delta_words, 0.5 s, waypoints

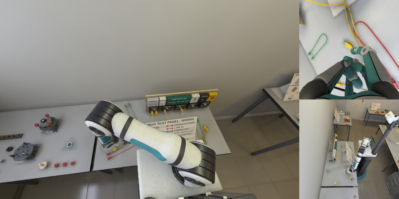R -202 975 331, 25 89 39, -88 37 -28, 25, tips 0 32 88, 19 -6 146, -2 -9 125, -12 17 147, 17 5 103. Base. Camera 1848, 0 80 60, 100 0 0

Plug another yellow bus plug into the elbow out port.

R right 2 down 6 away 2 cw 2 open 5t500496511i500500500m490492482r499500499l502501490 B500500500
